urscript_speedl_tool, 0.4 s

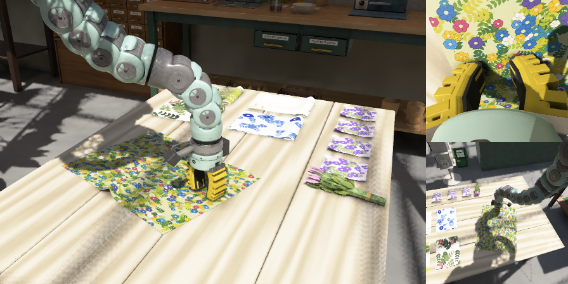R -7 499 791, 0 100 1, -70 -1 71, 30. Camera 513, 1 44 90, 100 -2 0

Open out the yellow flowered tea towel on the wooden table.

speedl(in_tool([0.003, -0.050, 0.000, 0.00, 0.00, 0.00]), a=5)
rq_move(123)
